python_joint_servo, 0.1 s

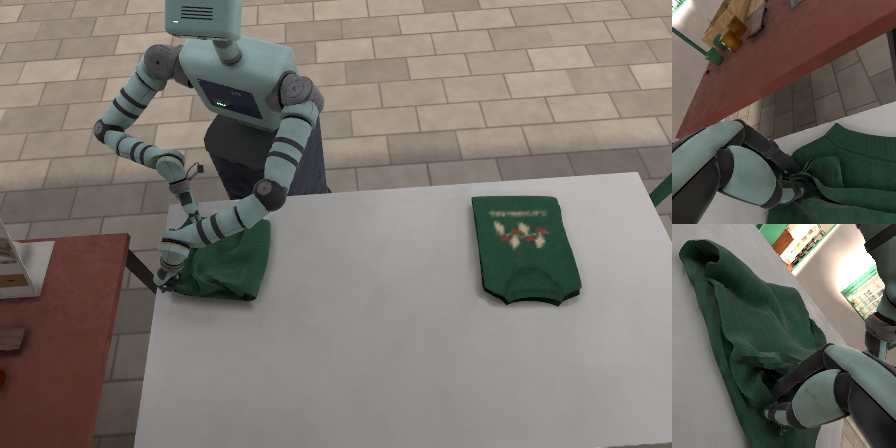R joints 52 44 -62 125 47 -75 68, 418 -20 29, 10 10 -99, 72 67 14, 3, tips 13 31 105, 18 46 106, 3 46 106. L joints 84 26 -77 59 88 -60 40, 636 19 27, -11 7 -99, -85 51 14, 4, tips 13 -29 105, 18 -47 106, 3 -46 106. Torso joints 214. Base. Camera 922 711 1284, -45 -21 -87, -37 93 -4
right.servo_j([0.902, 0.762, -1.085, 2.184, 0.816, -1.303, 1.180])
right.gripper.move(0.003)
right.move_thumb(0.013, 0.031, 0.105)
right.move_index(0.018, 0.046, 0.106)
right.move_middle(0.003, 0.046, 0.106)
left.servo_j([1.474, 0.462, -1.344, 1.032, 1.529, -1.044, 0.690])
left.gripper.move(0.004)
left.move_thumb(0.013, -0.029, 0.105)
left.move_index(0.018, -0.047, 0.106)
left.move_middle(0.003, -0.046, 0.106)
torso.move(0.214)
base.move(0.000, 0.000, 0.000)

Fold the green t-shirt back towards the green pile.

right.servo_j([0.904, 0.756, -1.086, 2.178, 0.815, -1.303, 1.179])
right.gripper.move(0.000)
right.move_thumb(0.013, 0.039, 0.105)
right.move_index(0.018, 0.040, 0.105)
right.move_middle(0.003, 0.040, 0.105)
left.servo_j([1.474, 0.466, -1.344, 1.035, 1.530, -1.045, 0.690])
left.gripper.move(0.000)
left.move_thumb(0.013, -0.037, 0.104)
left.move_index(0.018, -0.039, 0.105)
left.move_middle(0.003, -0.040, 0.105)
